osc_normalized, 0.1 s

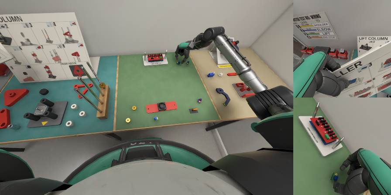R 598 -272 891, 0 0 -100, 88 47 0, 19, tips 15 23 124, 15 70 125, 6 44 74, -10 40 66, -21 39 60. L 344 626 1323, 7 -27 -96, -79 -60 11, 0, tips 15 -35 124, 21 -47 125, 5 -48 123, -12 -48 122, -28 -49 109. Base. Head -6 56. Camera 109 -7 1313, 48 -6 -87, -10 -99 1

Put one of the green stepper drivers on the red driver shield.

[-0.004, 0.001, -0.044, 0.000, 0.000, 0.000, 0.60, 0.000, 0.000, 0.000, 0.000, 0.000, 0.000, 0.000, 0.000, 0.000, 0.000, 0.000, 0.000, 0.000, 0.000, 0.000, 0.000, 0.000, 0.000, 0.000, 0.000, 0.000, 0.99, 0.000, 0.000, 0.000, 0.000, 0.000, 0.000, 0.000, 0.000, 0.000, 0.000, 0.000, 0.000, 0.000, 0.000, 0.000, 0.000, 0.000, 0.000, 0.000, 0.000]
